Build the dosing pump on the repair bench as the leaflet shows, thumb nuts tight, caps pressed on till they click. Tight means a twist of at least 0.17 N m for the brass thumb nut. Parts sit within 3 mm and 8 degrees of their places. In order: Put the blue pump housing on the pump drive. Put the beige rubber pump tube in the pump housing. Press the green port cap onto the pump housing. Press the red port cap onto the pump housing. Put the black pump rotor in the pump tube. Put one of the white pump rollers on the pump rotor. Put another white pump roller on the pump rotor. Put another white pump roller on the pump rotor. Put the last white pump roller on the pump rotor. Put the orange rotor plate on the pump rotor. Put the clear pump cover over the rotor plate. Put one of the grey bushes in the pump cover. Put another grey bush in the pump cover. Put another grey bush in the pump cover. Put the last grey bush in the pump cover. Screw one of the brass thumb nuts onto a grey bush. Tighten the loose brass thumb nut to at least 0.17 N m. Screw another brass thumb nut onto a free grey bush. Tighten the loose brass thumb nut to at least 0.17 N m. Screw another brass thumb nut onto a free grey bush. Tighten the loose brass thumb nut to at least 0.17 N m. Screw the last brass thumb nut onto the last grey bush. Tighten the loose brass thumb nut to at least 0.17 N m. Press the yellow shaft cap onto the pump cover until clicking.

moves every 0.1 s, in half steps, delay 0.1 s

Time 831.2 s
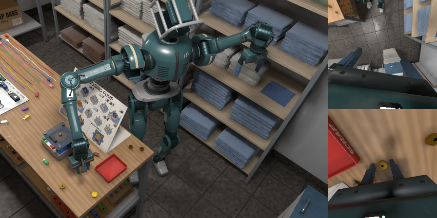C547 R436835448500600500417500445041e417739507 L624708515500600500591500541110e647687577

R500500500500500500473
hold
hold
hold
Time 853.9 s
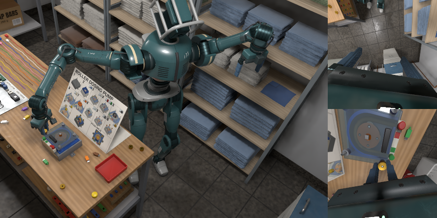C547 R383811487500600500451500413022e405734554 L624708515500600500591500541110e647687577

R500500500498622500500e500502502
R500500500498622502500
R500500500498622502500e499500504
R500500500498622500500
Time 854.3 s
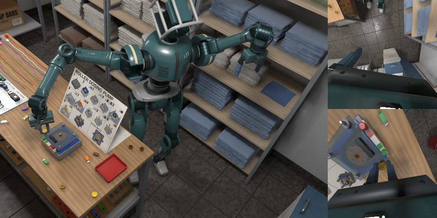C547 R383811487500600500402500482022e406733554 L624708515500600501591500541110e647687577

R500500500500622500500e500500500
R502500500500622500500
R502500500500624500500e500498500
R502500500500622500500
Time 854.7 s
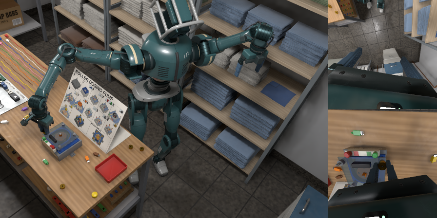C547 R383811487500600500423500564022e405733554 L624708515500600501591500541110e647687577

R502500500500622500500e500500500
R502500500500622500500
R502500500498622500500e500500502
R502502500498622500500
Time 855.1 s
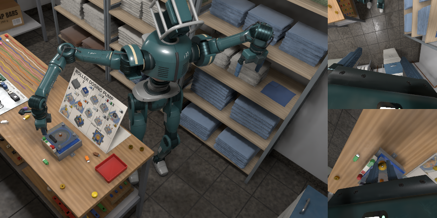C547 R383811487500600500501500600022e405732554 L624708515500600501591500541110e647687577

R502502500500622500500e500500500
R502502500500622500500
R502502500500622500500
R502502500500622500500e500494498
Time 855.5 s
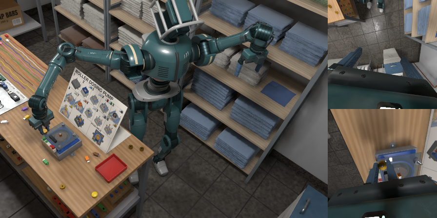C547 R383811487500600500578500563022e405731553 L624708515500600500591500541110e647687577

R502502500498614500500
R502502500498574500500
R502502500500520500514
R502500498500456500510e500506502
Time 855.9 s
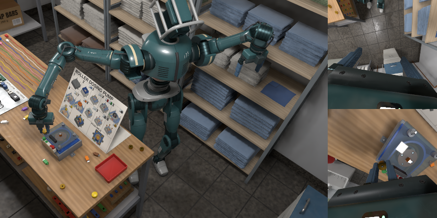C547 R383811487500600500600500503023e406730553 L624708515500600500591500541110e647687577

R500500498500408500500
R498500500500384500500e500506502
R498500502500378500500
R500500500500378500500e499510504
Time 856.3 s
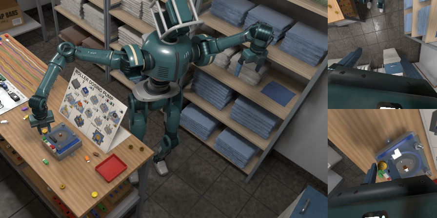C547 R383811487500600500578500563032e406731553 L624708515500600500591500541110e647687577

R500500500500378500500
R500500500500378500500e500506502
R500500500502378502500
R500500500500380502500e500504502
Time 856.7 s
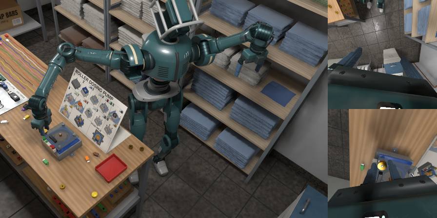C547 R383811487500600500501500600032e405732554 L624708515500600500591500541110e647687577

R500500500500380500500
R500500500500378500500e499508504
R500500500500378500500
R500500500502378500500e500504502
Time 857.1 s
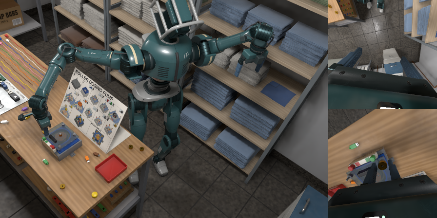C547 R383811487500600499424500565032e406733554 L624708515500600500591500541110e647687577

R500500500502380500500
R500500498500380500500e500504500
R500500500500378500500
R500498502500378500500e497506504
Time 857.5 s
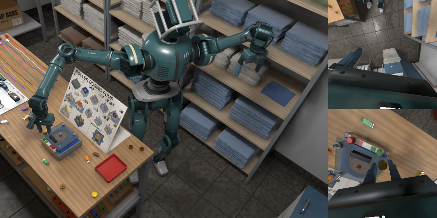C547 R383811487500600500401500484032e406734554 L624708515500600501591500541110e647687577

R500500500502378500500
R500500500502378500500e498504500
R500500500500378500500
R500500500500380500500e497504504
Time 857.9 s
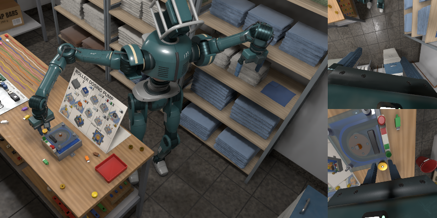C547 R383811487500600500450500414032e406734554 L624708515500600500591500541110e647687577

R500500500500380500500
R500500500502378500500e498504500
R500500500502378500500
R500500500500378500500e498504500
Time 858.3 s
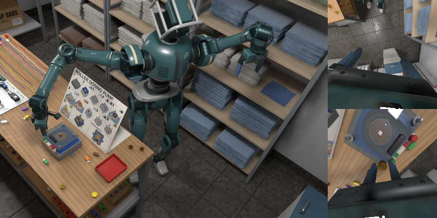C547 R383811487499600500534500406032e406734555 L624708515500600501591500541110e647687577

R500500500500386500481
R500500500502424500500
R500500498502466500500
R500500498
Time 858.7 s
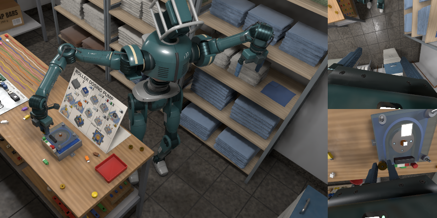C547 R383811487500600500585500447024e406734554 L624708515500600500591500541110e647687577

hold
hold
hold
hold
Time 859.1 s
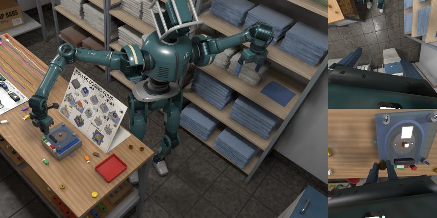C547 R383811487500600500585500448023e406734554 L624708515500600500591500541110e647687577

R500500498498542500500e500508502 Le502500500
R500500500498586500500
R500500500498608500500e502504502
R500500500500608500500
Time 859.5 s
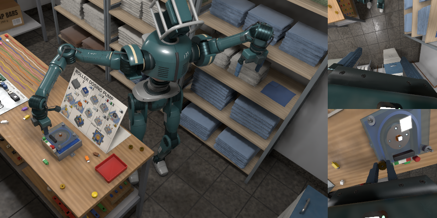C547 R383811487500600500551500414022e406735554 L624708515500600500591500541110e647687577

R500500500498608500500
R500500500498608500500e502500500
R500500500498608500500
R500500500498608500500e498500502
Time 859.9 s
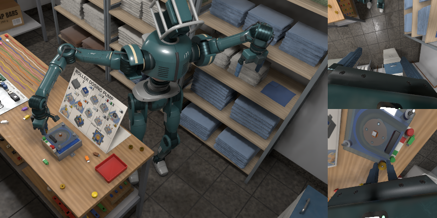C547 R383811487500600500476500403022e406734554 L624708515500600501591500541110e647687577

R500500500498608500500
R500500500498610500500e499500504
R500500500498610500500
R500500500498608500500e500502502
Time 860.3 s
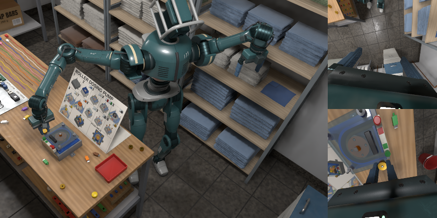C547 R383811487500600500414500449022e405734554 L624708515500600500591500541110e647687577

R500500500500608500500
R500500500500608500500e500500502
R502500500498608500500
R502500500500608500500e500500502
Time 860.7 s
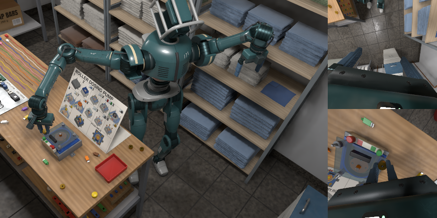C547 R383811487500600500403500523022e405733554 L624708515500600500591500541110e647687577

R502500500500600500500
R502500500500590500500
R502500500500586500500e500498500
R502500500500586500500
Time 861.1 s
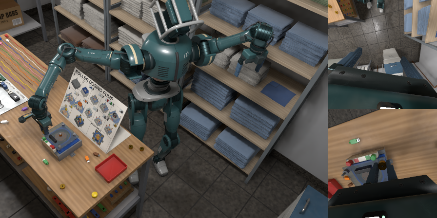C547 R383811487500600500439500579022e405733554 L624708515500600500591500541110e647687577

R502500500500586500500
R502500500500586500500e500498500
R502500500500586500500
R502500500500584500500e500504502
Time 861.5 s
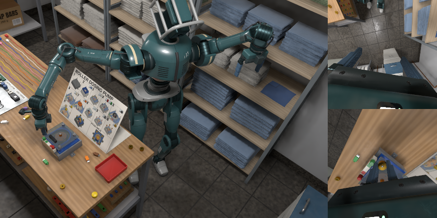C547 R383811487500600500497500600022e405732554 L624708515500600500591500541110e647687577

R502500500500584500500
R502500500500582500500
R502500500500564500500
R500500500500500500500
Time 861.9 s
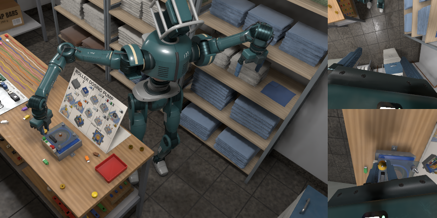C547 R383811487500600500549500587022e405732553 L624708515500600500591500541110e647687577

hold
hold
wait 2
R500500500500504500500
R500500500500526500500e500506502
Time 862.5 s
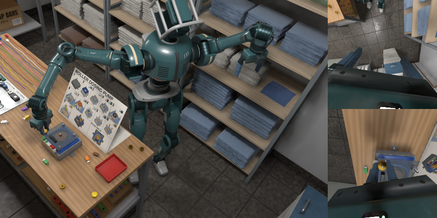C547 R383811487500600500540500591022e406731553 L624708515500600500591500541110e647687577

R500500500500548500500
R500500500500540500500
R500500500500518500500
hold
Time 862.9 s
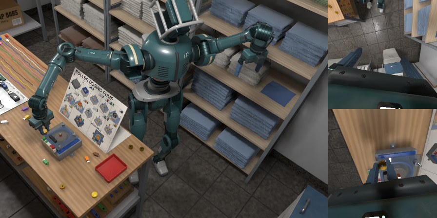C547 R383811487500600500560500580022e405732553 L624708515500600500591500541110e647687577

hold
R500500500500502500515
R500500500500502500510
hold
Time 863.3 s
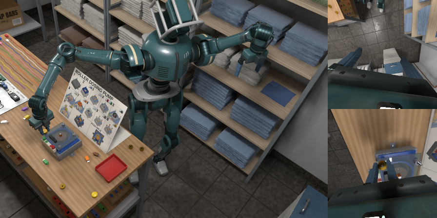C547 R383811487500600500561500579033e405732553 L624708515500600500591500541110e647687577

hold
R508484497500498500500
R522458489500492500500
R549446478498478498500
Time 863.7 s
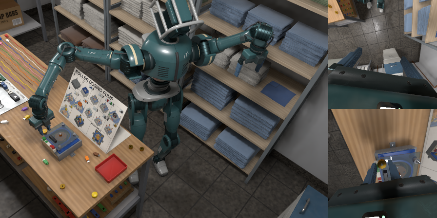C547 R385807486500600500559500580032e406730554 L624708515500600500591500541110e647687577

R581454468499462496500e500494498
R604468463499448496500e499500490
R612476464499440496500e499504480
R611482470499436494500e499502478
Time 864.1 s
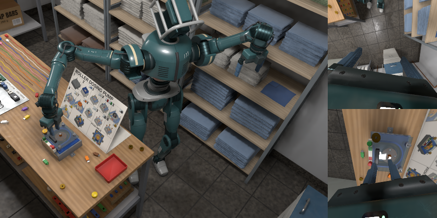C547 R404799479502600499529500596032e405730552 L624708515500600501591500541110e647687577

R610486476499434492500e499502474
R609492484501432492500e498508467
R608496490503430494500
R606498492501430494500
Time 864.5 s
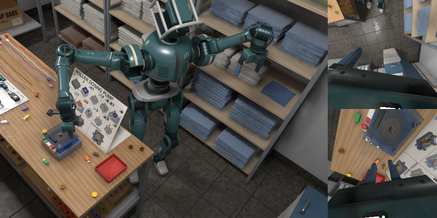C547 R427797475507600501480500598032e405731545 L624707515500600500591500541110e647686577

R605504500503428494500
R605502502503428492500
R604506508505428493500e510512439
R601510511505428495500e513514435
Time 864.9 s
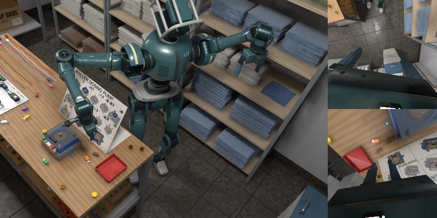C547 R449798475509599508433500575032e407732534 L624708515500600500591500541110e647687577

R601514515504428497500e517512430
R602520519504430497500
R602528525506432497500
R601536529506432497500
